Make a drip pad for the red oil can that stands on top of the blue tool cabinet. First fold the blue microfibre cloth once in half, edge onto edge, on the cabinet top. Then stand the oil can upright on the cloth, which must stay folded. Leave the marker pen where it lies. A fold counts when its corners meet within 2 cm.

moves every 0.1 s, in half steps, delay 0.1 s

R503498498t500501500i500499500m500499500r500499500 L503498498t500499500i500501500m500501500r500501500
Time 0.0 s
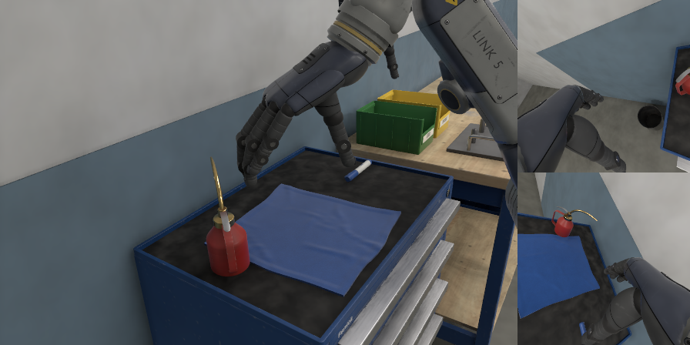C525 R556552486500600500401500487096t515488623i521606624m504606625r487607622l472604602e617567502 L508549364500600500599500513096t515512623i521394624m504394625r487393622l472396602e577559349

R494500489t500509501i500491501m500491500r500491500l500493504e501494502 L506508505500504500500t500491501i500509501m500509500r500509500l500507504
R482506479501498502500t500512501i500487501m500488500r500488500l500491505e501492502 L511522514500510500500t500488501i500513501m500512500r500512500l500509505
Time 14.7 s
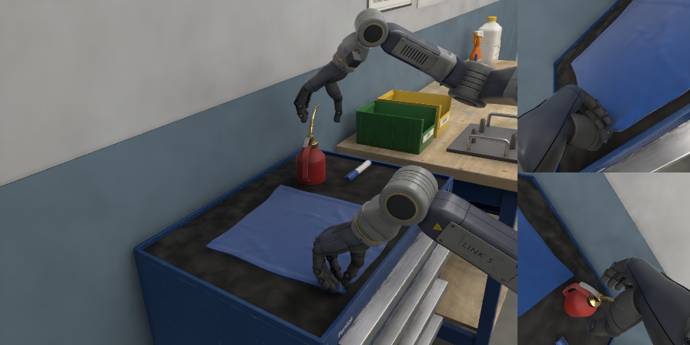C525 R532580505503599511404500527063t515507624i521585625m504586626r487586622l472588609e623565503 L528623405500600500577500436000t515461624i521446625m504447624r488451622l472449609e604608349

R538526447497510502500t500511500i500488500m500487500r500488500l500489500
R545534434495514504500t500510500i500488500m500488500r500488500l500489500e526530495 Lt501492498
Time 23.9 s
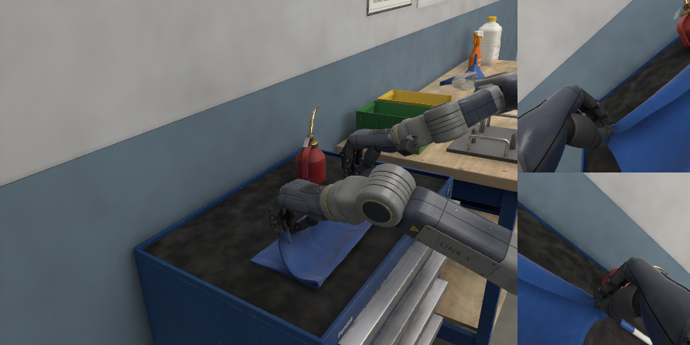C525 R543605474466591524425458551000t515538625i522551626m505551626r487547621l473549609e638572503 L507605420467589533562546437000t515460623i521446625m504447625r488452622l472450609e600604351

R482536513501500504500 L484536512504500505500
R481536512e495512496 L484536512504500505500
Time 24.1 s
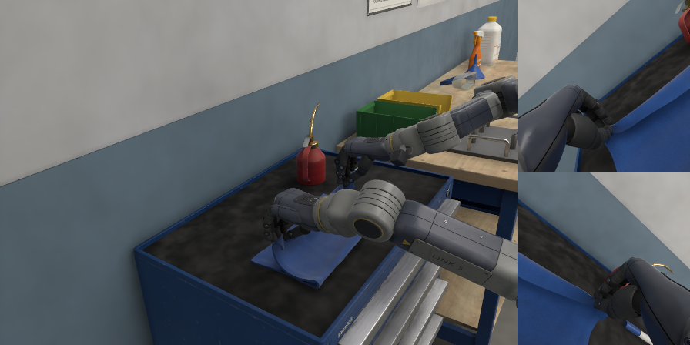C525 R540611476464590525426456551000t515538625i522551626m505551626r487547621l473549609e638576501 L504611423466587536561549438000t515460623i521446625m504446625r488452622l472450609e600603351

R483536510 L483536510504500505500
R484532509501500502500 L484534509
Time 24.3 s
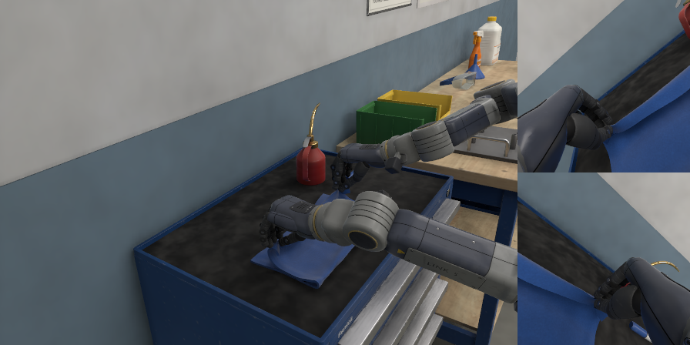C525 R539614477463590525426455551000t515538625i522551626m505551626r487547621l473549609e638576501 L502614424464586536560551438000t515460623i521446625m504446625r488452622l472450609e600603351

R489526508 L489528506502500503500
R495514504 L497514502
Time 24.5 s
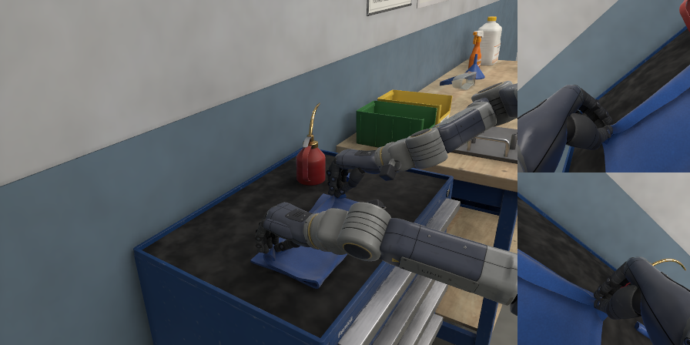C525 R537618478463589526426455551000t515538625i522551626m505551626r487547621l473549609e637578501 L500618425464585537560552439000t515460623i521446625m504446625r488452622l472450609e599602351

hold
hold
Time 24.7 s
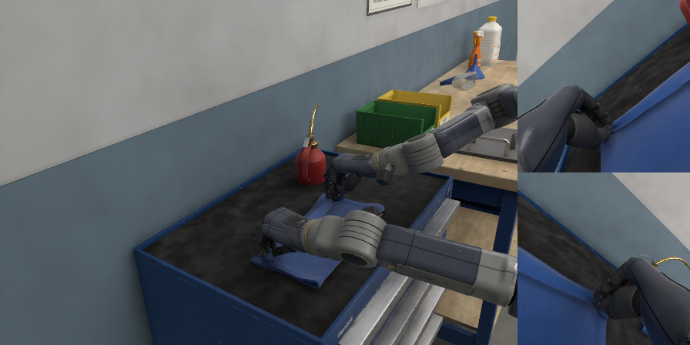C525 R536620479463589526427455551000t515538625i522551626m505551626r487547621l473549609e637579500 L499620426463585538559553439000t515460623i521446625m504446625r488452622l472450609e599602351

hold
L502498499
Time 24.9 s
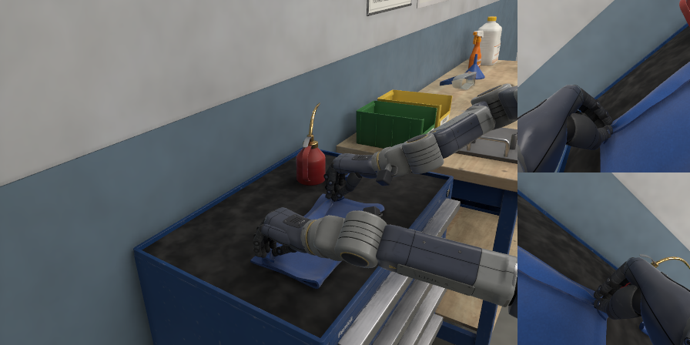C525 R536620479463589526427455551000t515538625i522551626m505551626r487547621l473549609e637579500 L499620426463585538559553439000t515460623i521446625m504446625r488452622l472450609e599602351

Rt501512496i498493498m500498499r500501500l499501500 Lt501494498i500505498m500501500r500498500l500498500
Rt500504497i499501499m499504499r500508501l499505500 Lt500501499i500499499m500496500r500492500l499493500
